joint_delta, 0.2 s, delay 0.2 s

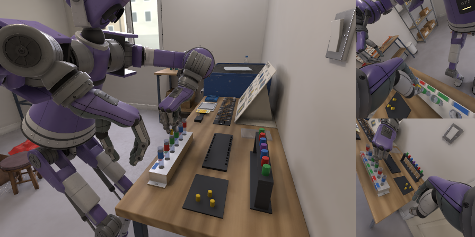R joints 97 102 -61 138 -88 54 -171, 376 -286 984, 0 0 -100, 87 50 0, 19, tips 15 30 125, 21 64 125, 4 64 125, -12 64 122. L joints 111 31 -83 110 109 -67 -46, 375 -30 925, 0 0 -100, 50 86 0, 0, tips 15 -35 124, 16 -56 126, 6 -45 63, -11 -43 56. Torso joints 380. Base. Camera 588 -564 1190, -31 88 -37, 95 32 -2

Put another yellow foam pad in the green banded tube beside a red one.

R500500500500500500500501t500500500i500500500m500500500r500500500 L494500497499494503497499t503488496i502512495m500500500r500500500
